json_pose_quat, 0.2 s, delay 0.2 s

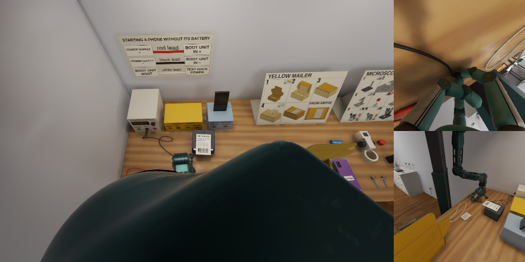R 199 -126 12, -54 2 -84, -84 2 54, 19, tips 0 29 104, 10 6 150, -11 6 151. Base. Head -42 62. Camera 78 -43 860, 35 -31 -88, -67 -74 0
{"arm": {"position": [0.199, -0.126, 0.012], "rotation": [0.195, 0.669, -0.688, -0.202], "gripper": 0.019, "thumb": [0.000, 0.029, 0.104], "index": [0.010, 0.006, 0.150], "middle": [-0.011, 0.006, 0.151]}, "base": [0.000, 0.000, 0.000], "head": [-0.732, 1.081]}

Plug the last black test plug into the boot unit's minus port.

{"arm": {"position": [0.201, -0.126, 0.034], "rotation": [0.209, 0.695, -0.660, -0.197], "gripper": 0.005, "index": [0.000, -0.002, 0.143], "middle": [-0.001, 0.000, 0.145]}, "head": [-0.729, 1.081]}
